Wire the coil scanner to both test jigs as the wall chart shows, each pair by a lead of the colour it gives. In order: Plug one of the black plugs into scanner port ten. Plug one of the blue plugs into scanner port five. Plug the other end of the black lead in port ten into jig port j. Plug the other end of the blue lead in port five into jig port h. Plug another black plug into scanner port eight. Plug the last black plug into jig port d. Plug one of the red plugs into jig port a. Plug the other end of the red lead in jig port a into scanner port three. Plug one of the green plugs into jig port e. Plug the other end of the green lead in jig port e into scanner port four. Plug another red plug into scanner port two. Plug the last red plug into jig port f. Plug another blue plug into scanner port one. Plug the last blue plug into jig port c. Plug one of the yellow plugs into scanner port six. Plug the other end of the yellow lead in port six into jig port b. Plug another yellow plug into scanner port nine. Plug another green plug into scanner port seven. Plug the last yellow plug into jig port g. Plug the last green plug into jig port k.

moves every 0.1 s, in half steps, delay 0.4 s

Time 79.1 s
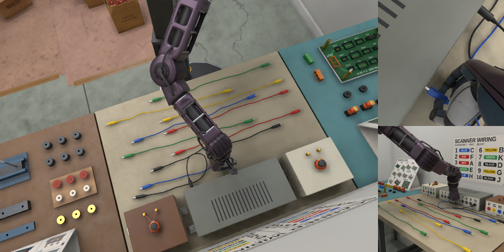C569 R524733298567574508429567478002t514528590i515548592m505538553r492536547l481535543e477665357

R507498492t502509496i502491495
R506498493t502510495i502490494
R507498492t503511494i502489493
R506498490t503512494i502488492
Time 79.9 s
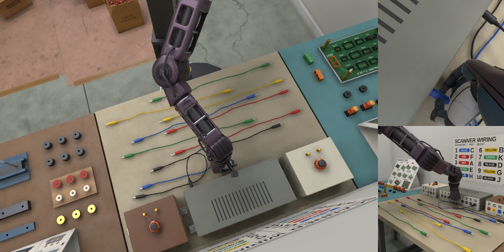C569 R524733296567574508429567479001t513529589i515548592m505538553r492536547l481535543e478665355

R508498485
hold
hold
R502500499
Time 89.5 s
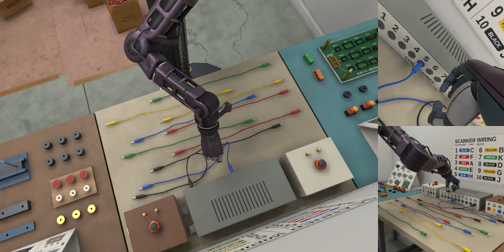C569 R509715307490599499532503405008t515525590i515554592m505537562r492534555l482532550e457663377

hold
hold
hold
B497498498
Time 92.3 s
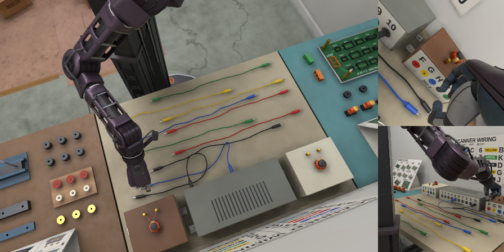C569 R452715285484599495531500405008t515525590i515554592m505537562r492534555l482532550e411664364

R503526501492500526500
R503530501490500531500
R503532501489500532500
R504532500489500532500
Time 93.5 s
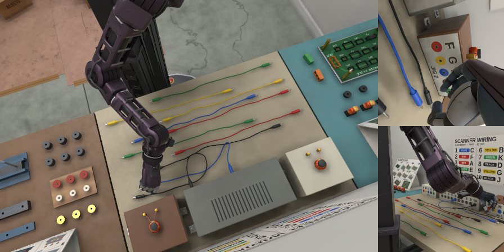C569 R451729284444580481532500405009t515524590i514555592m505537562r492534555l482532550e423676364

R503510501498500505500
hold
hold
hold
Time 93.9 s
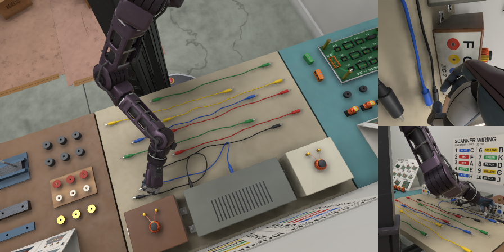C569 R451735284435573478532499405009t514524590i514555592m505537562r492534555l482532550e428680364

R501502502
R501504502
R501510502
R502512499
R500512500502500499500
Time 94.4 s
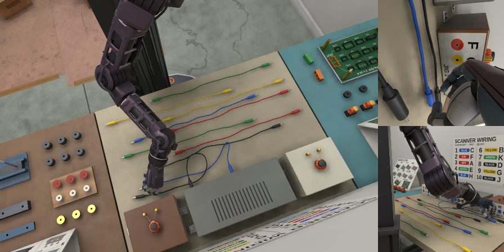C569 R451736283434572478532499405009t514524590i514555592m505537562r492534555l482532550e429680364

R500510500
R501508502
R501506502
hold
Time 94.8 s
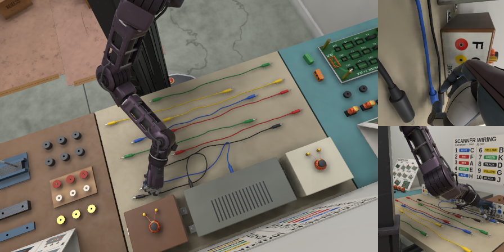C569 R450738283434572478532499405009t515524590i514555592m505537562r492534555l482532550e430681364

hold
hold
R503500501
R503504501
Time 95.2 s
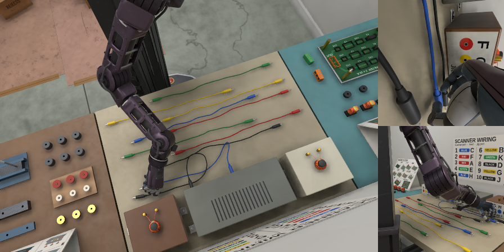C569 R450739283435572478532500405009t514524590i514555592m505537562r492534555l482532550e431681364

R503506501
hold
hold
R501502502
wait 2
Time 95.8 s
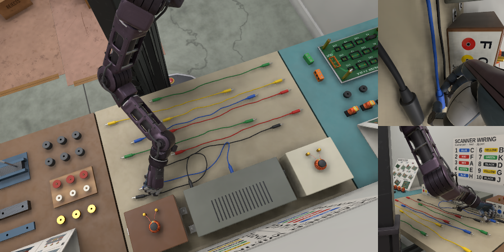C569 R450740283435572478532500405009t514524590i514555592m505537562r492534555l482532550e431681364

Rt500505501i501495500
hold
Rt500504500
Ri501494500
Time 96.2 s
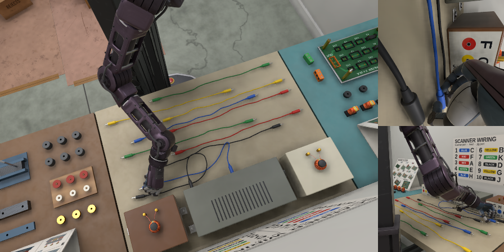C569 R450740283435572478532500405009t514524590i514555592m505537562r492534555l482532550e431681364

hold
R502502504t500501500i500494500
Rt500498500i500498499
R500502504t501501499i501496498m500500499l501501499
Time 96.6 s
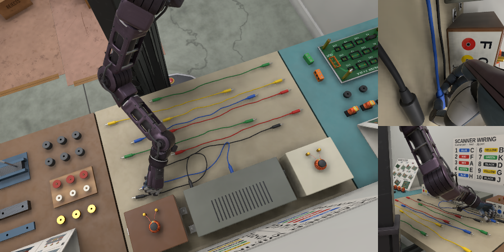C569 R450740283435572478532500405004t514528591i515553592m505537562r492534555l482532550e431681364

Rt501504497i501493496m500500497r500500497l501500498
hold
Rt500505498i501494497m500500497l501500498
Rm500500497r499500498l501500498
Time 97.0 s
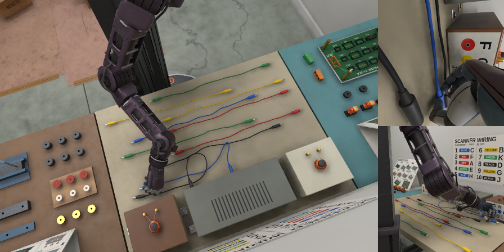C569 R450740283435572478532500405003t514527591i515550593m505537562r492534555l482532550e431681364

R501498502r499500498
R501494502m500500497r500500498l500500498
R501488502i501495498r500500498l500500498
R501482502t501503499i501497499m500500498r500500498
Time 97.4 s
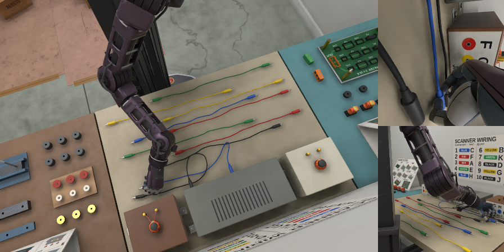C569 R450740283435572478532500405002t514528590i515549591m506537559r492534552l483533548e431681364

R496482506500504500500t501502499r500501499l500501499
R487484510500508500500m500501500l500501500
R481490516498510501500i500497499m500500501r500501501
R477496517498512501500m500500502
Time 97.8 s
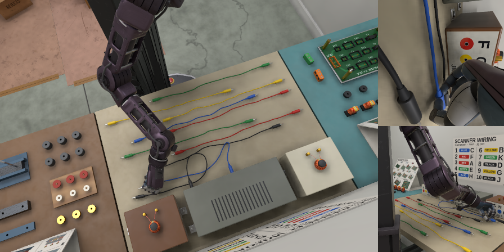C569 R450739283435573478532500405002t514528590i515548592m506537555r492534550l483533545e431681364

R476498520498514501500
R474500519500514500500
R475500518500512500500
R476500520501512502500
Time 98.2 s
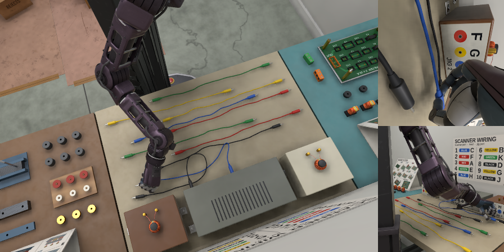C569 R447737285434573481527500404002t515527590i516548592m506537555r492535550l482534545e429681365

R476500520501512502500
R480500518500512500500
R483500515498510501500
R486500513498508501500
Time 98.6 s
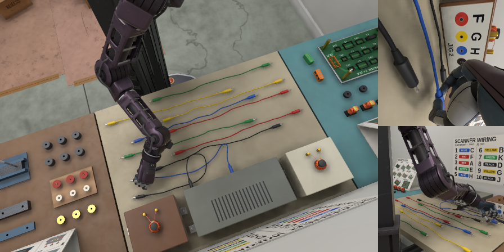C569 R442737289433573487518499402002t515527590i515548592m506537557r492535550l482534545e428681369

R489500510500506500500
R493500508500506500500
R495500504
hold
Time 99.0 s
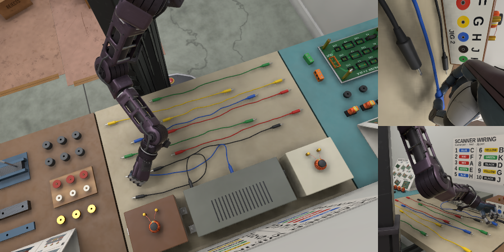C569 R438737292431572492511499401002t515527590i515548592m506537557r492535550l482534545e428681371

hold
hold
R503500501
hold
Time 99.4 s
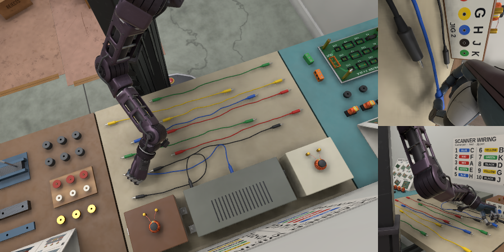C569 R436737293431572494508499400002t515527590i515548592m506537557r492535550l482534545e428681373

R503504501
R503504501
R503506501
R503506501
R501506502
R501506502
hold
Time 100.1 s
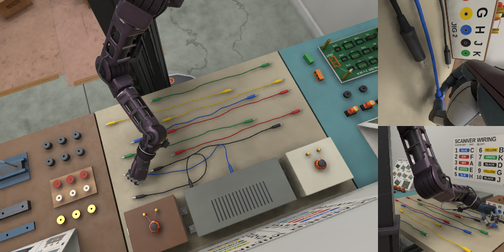C569 R436738293431572494508499400002t515527590i515548592m506537557r492535550l482534545e428681373

R503502501
hold
R501500502
hold
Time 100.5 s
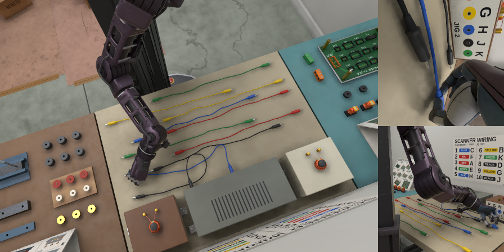C569 R436739293431572494508499400002t515527590i515548592m506537557r492535550l482534545e429682372

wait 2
Rt500501500i500498499
Rt499500500i500499500
Rt500498500i500502500
Rt500495501i499505500
Rt500495500i499505499
Rt500497500i499506500m500500501r500500501l500500501
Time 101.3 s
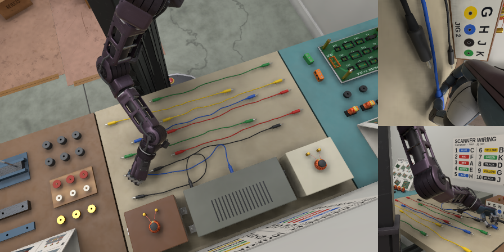C569 R436740293431572494508499400002t515527590i515548592m506537557r492535550l482534545e429682372

Rt500500499i500503500m500500503r500499502l500500502
Rt500501500m500500504r500499504l500500503
Rm500500504r500499504
Rr500500502
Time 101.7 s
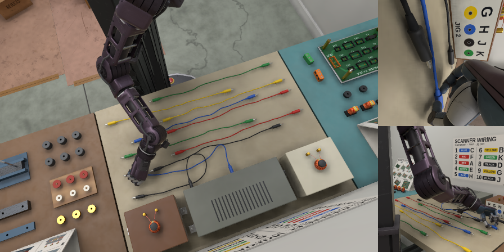C569 R436740293431572494508499400009t515523591i515552592m506537557r492535550l482534545e429682372

Rr500500502l500500501
Rm500500501l500500501
hold
Rl500499501
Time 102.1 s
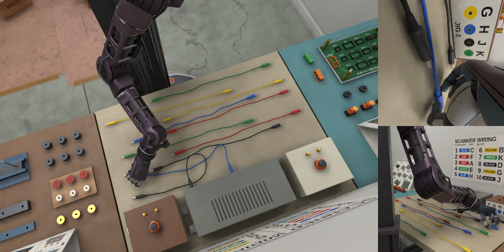C569 R436740293431572494508499400010t515523590i515555592m506537560r492534554l482534548e429682372

R503494501
R503488501
R503480501
R503474501
R506470495500498500500
R509468487500494500500
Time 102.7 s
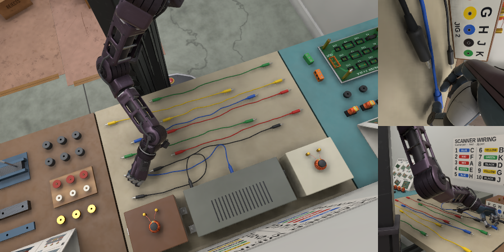C569 R436739293431572494508499400010t515523591i515555592m506537562r492534556l482533550e429682372

R515478475500490500500
R520488466501488502500e497492466
R522498463501488502500
R522498463500488500500
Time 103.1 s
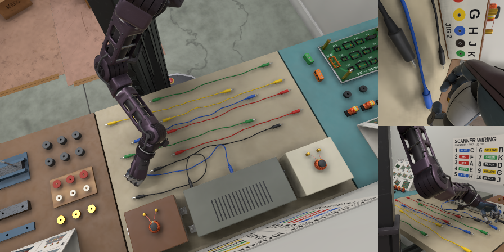C569 R436734293431573494509499400010t515523591i515555592m506537562r492534556l482533550e427681373

R520500464500488500500
R519500465500488500500
R520502466500488500500
R518504472500490500500
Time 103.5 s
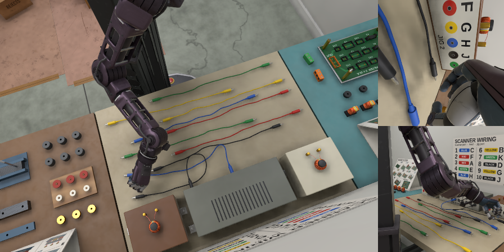C569 R440732286431572489516500401010t515523591i515555592m506537562r492534556l482533550e427679367

R514510478
R508512485
R507512492
R505508496500498500500
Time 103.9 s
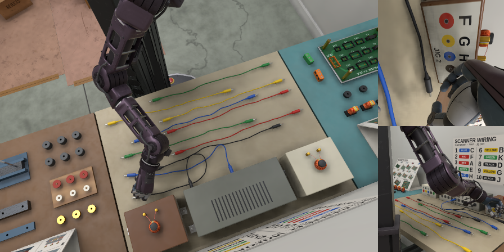C569 R443733279433572484524500403010t515523591i515555592m506537562r492534556l482533550e428679362

R504504498
hold
hold
Ri500502500
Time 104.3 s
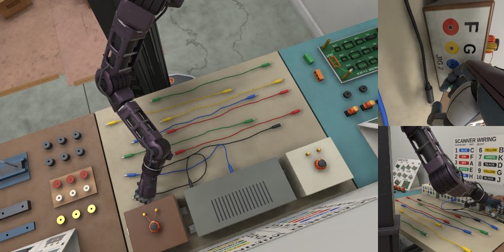C569 R445735276433572483525500403010t515523591i515555592m506537562r492534556l482533550e430679359

Ri499502500
R502500499498500501500
R502500499497498499500i499503500
R502500499495496498500
R500500500492494497500
R502498499490492498500
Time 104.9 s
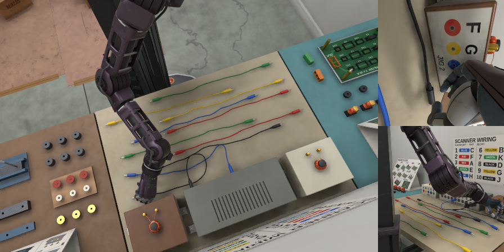C569 R445736276433572482526500404009t515523591i515554592m506537562r492534556l482533550e431679359

R500498500488488497500
R500502500487488495500
R501506502489488496500
R501510502492492497500
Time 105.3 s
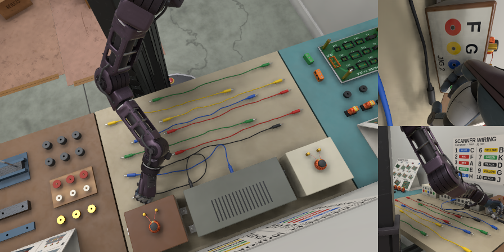C569 R444736276435572477529496404010t515523591i514556591m506537562r492534556l482533550e430679360

R501512502i500499500
R501512502
R500510504504506503500
R500508504506510504500i500499500
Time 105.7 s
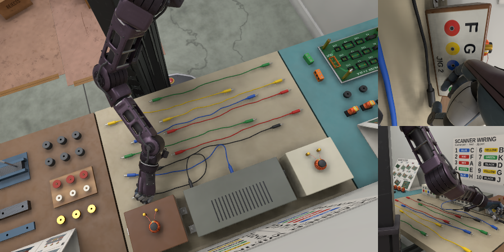C569 R445737275439572466536488408011t515523591i514557592m506537562r492534556l482533550e428679363

R502504504508512503500
R503502505510512502500
R501500506508510503500
R501498506508510503500
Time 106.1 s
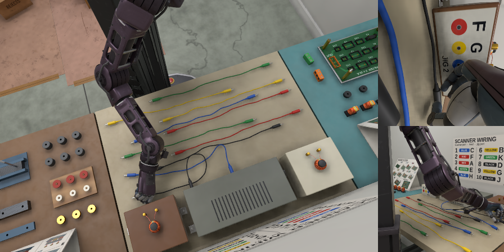C569 R444739275438572467535488407011t515523591i514556592m506537562r492534556l482533550e429680364

hold
R501500502504504503500
R501500502503502501500
Ri500499500
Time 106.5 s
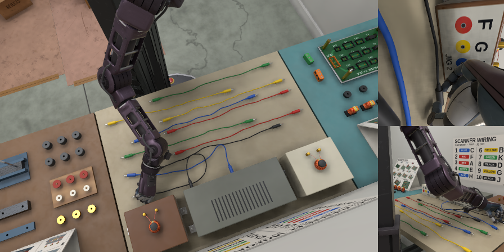C569 R444740276435572476529494404010t515523591i514556592m506537562r492534556l482533550e431681362

hold
hold
hold
hold
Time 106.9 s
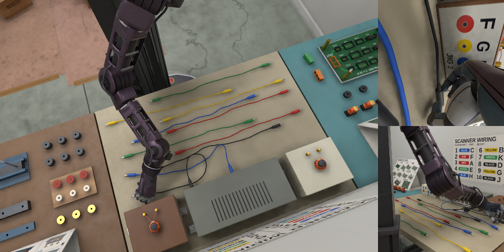C569 R444740277434572479526496404010t515523591i514556592m506537562r492534556l482533550e432681361

hold
R501502502
R501504502
R503504501
R503504501
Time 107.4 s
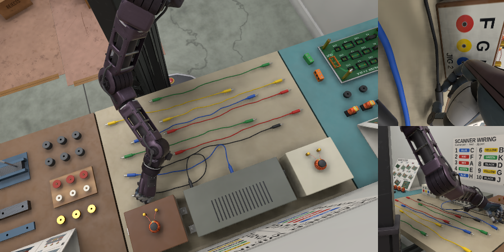C569 R444740277434572480526496403010t515523591i514555592m506537562r492534556l482533550e432681361

hold
hold
hold
hold
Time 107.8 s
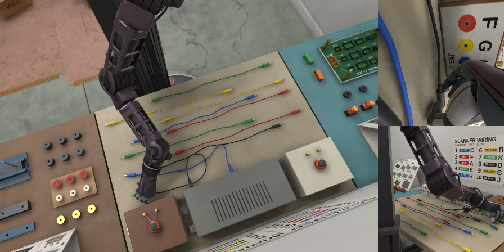C569 R444740277434572480526496403010t514523590i514555592m506537562r492534556l482533550e432681361

Rt501504500i501495500
hold
Ri501495500
Rt501503500i501495500
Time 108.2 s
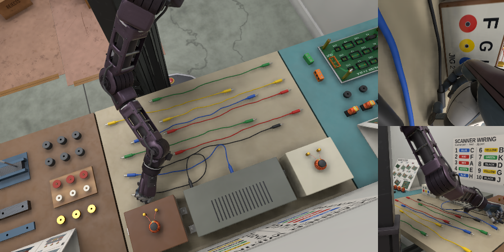C569 R444740277434572480526497403010t514523590i514555592m506537562r492534556l482533550e433681361

Ri500495500
Ri500494499
Rt500498500i500498499
Rt501501498i501497497m500500499r500500499l501500499
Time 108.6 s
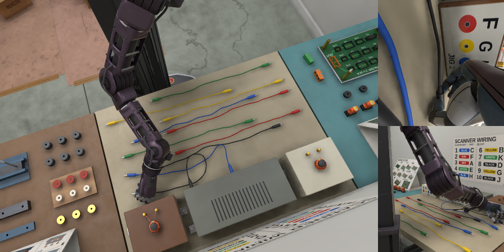C569 R444740277434572479526496404005t514527590i515552592m506537562r492534556l482533550e433681361

Rt501504497i501495496m500500497r500500497l501500498
Ri501495497
Rt501505499i501495499m500500497l501500498
Ri501496499m500500497r500500498l500500498
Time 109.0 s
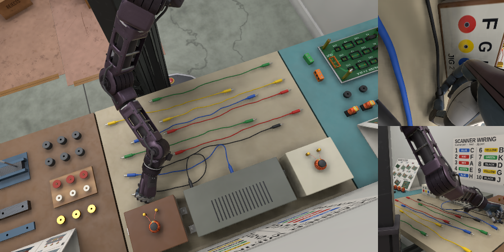C569 R444740277434572479526496403003t514527590i515549592m506537562r492534556l482533550e433681361

Ri501495499r500500498
R503500501t501505498m500500497r500500498l500500498
R501496502t501506498i501494498r500500498
R501490502m500500497r500500498l500501498
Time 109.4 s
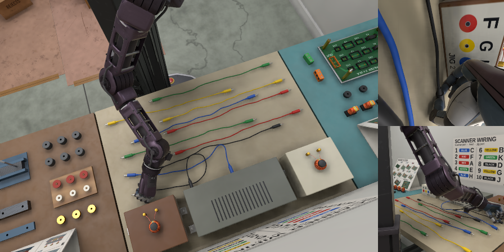C569 R444740277434572480526496403002t514527590i516548591m506537559r492534553l483533547e432681361

R500478504
R499466507498498501500t501505498i500496499r500501498
R498464510500490500500t501503498i500498499m500501500r499501499l500501500
R498470510500478500500m500500501r499502500
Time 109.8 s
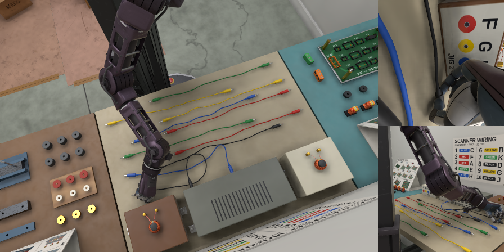C569 R444740277434572480526496403002t514528590i516548592m506537556r492533550l482533545e432681361

R497480508501470502500i500498499m500500502l500500501
R499488507501466502500t500503499r500500501
R499492507500466500500
R499494507502466499500
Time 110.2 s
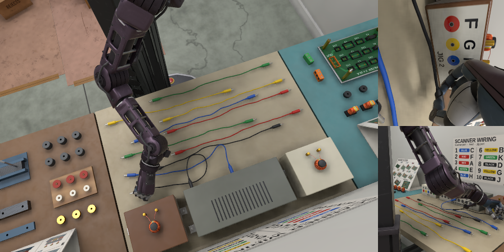C569 R443734278435572477530496405003t515527590i516548592m506537554r492534549l482534544e429680363

R497494508502466499500
R499494507502466499500
R499494507500466500500
R498494505500466500500
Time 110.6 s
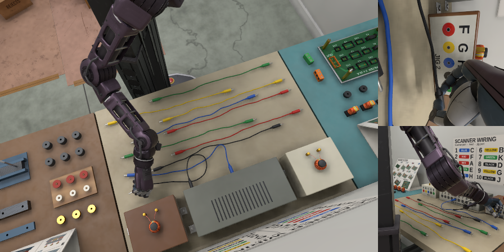C569 R443732279441572463550497413003t515527590i515548592m506537556r492535550l482534545e420674365

R496494506501466502500
R496496506503466501500
R496494506502466499500
R498494505502466499500
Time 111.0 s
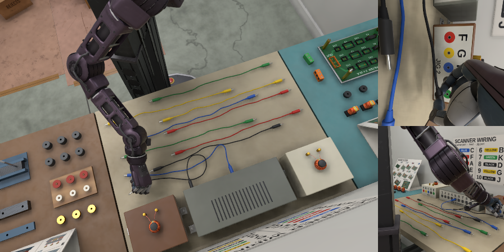C569 R443731280451572452568498427003t514527590i515548592m506537556r492535550l482534545e413667365

R496494506500466500500
R498494505500466500500
R500494504500466500500
R501498502503466501500
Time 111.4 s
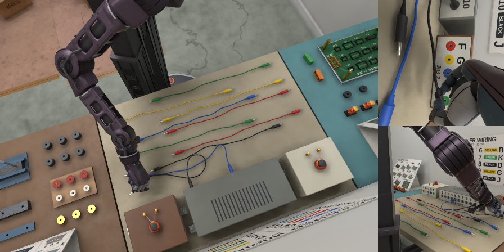C569 R442730281463573443583498444002t514527590i515548592m506537556r492535550l482534545e408660364

R501500502503466501500
R502502499502468499500
R504502498500468500500
R504502498500466500500
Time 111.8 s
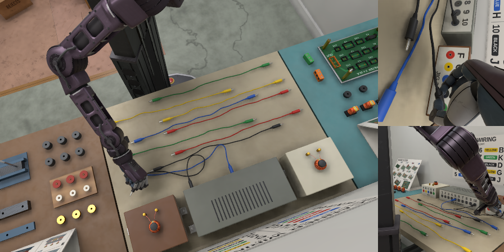C569 R442729281477573436594499465002t514527590i515548592m506537556r492535550l482534545e405655363

R504502498500466500500
R504502498503466501500
R505502497503466501500
R504502498503466501500
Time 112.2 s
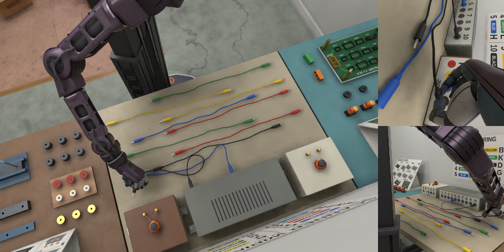C569 R442730281491574433599499486002t514527590i515548592m506537556r492535550l482534545e405653359

R504502498500466500500
R504502498500468500500
R505502496500468500500
R506502493503472501500
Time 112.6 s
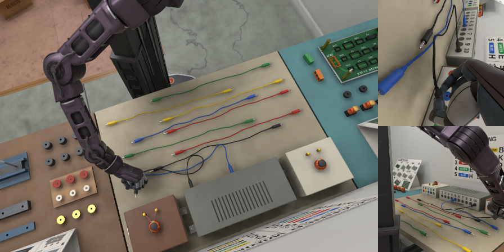C569 R443731281507574433600499509002t514527590i515548592m506537556r492535550l482534545e406652354

R506504490503478501500
R510506484501486502500
R510506480500492500500
R509504482
